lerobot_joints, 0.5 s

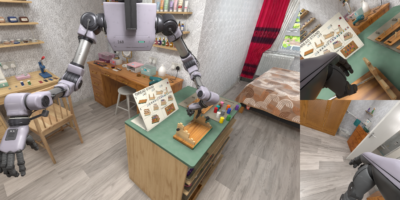R joints 21 22 82 23 -67 -3, 592 -425 1009, 0 0 -100, 100 0 0, 96, tips 15 -12 123, 26 105 124, 5 106 125, -16 106 122, -40 102 103. L joints -21 37 97 60 -102 -138, 166 432 850, 0 1 -100, 78 63 0, 31, tips 15 -23 124, 23 -70 126, 5 -70 125, -11 -40 66, -27 -38 59. Torso joints 783. Base. Camera 1052 -20 1510, -86 12 -49, 13 99 2
{"right_j1.pos": 21.4, "right_j2.pos": 21.7, "right_j3.pos": 81.9, "right_j4.pos": 22.8, "right_j5.pos": -67.0, "right_j6.pos": -3.2, "right_grip.pos": 100, "right_thumb_x.pos": 15.0, "right_thumb_y.pos": -12.0, "right_thumb_z.pos": 123.1, "right_index_x.pos": 25.9, "right_index_y.pos": 105.4, "right_index_z.pos": 124.4, "right_middle_x.pos": 5.0, "right_middle_y.pos": 106.2, "right_middle_z.pos": 125.3, "right_ring_x.pos": -16.1, "right_ring_y.pos": 106.2, "right_ring_z.pos": 121.7, "right_little_x.pos": -39.7, "right_little_y.pos": 102.0, "right_little_z.pos": 103.2, "left_j1.pos": -21.2, "left_j2.pos": 36.9, "left_j3.pos": 96.5, "left_j4.pos": 59.8, "left_j5.pos": -101.9, "left_j6.pos": -137.9, "left_grip.pos": 33, "left_thumb_x.pos": 14.8, "left_thumb_y.pos": -23.4, "left_thumb_z.pos": 124.4, "left_index_x.pos": 22.5, "left_index_y.pos": -69.7, "left_index_z.pos": 125.5, "left_middle_x.pos": 5.0, "left_middle_y.pos": -69.6, "left_middle_z.pos": 125.3, "left_ring_x.pos": -11.3, "left_ring_y.pos": -40.0, "left_ring_z.pos": 65.7, "left_little_x.pos": -27.1, "left_little_y.pos": -37.8, "left_little_z.pos": 59.4, "t1.pos": 783.5, "forward.pos": 0.0, "left.pos": 0.0, "turn_left.pos": 0.0}

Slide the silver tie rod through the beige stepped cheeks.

{"right_j1.pos": 21.4, "right_j2.pos": 21.7, "right_j3.pos": 81.9, "right_j4.pos": 22.7, "right_j5.pos": -67.0, "right_j6.pos": -3.2, "right_grip.pos": 100, "right_thumb_x.pos": 15.0, "right_thumb_y.pos": -11.9, "right_thumb_z.pos": 123.1, "right_index_x.pos": 25.9, "right_index_y.pos": 105.4, "right_index_z.pos": 124.4, "right_middle_x.pos": 5.0, "right_middle_y.pos": 106.2, "right_middle_z.pos": 125.3, "right_ring_x.pos": -16.1, "right_ring_y.pos": 106.2, "right_ring_z.pos": 121.8, "right_little_x.pos": -39.7, "right_little_y.pos": 102.0, "right_little_z.pos": 103.2, "left_j1.pos": -23.4, "left_j2.pos": 41.1, "left_j3.pos": 96.7, "left_j4.pos": 69.9, "left_j5.pos": -94.9, "left_j6.pos": -144.0, "left_grip.pos": 33, "left_thumb_x.pos": 14.9, "left_thumb_y.pos": -23.4, "left_thumb_z.pos": 124.6, "left_index_x.pos": 22.6, "left_index_y.pos": -69.8, "left_index_z.pos": 125.5, "left_middle_x.pos": 5.0, "left_middle_y.pos": -69.8, "left_middle_z.pos": 125.5, "left_ring_x.pos": -11.3, "left_ring_y.pos": -40.0, "left_ring_z.pos": 65.8, "left_little_x.pos": -27.1, "left_little_y.pos": -37.8, "left_little_z.pos": 59.5, "t1.pos": 783.5, "forward.pos": 0.0, "left.pos": 0.0, "turn_left.pos": 0.0}
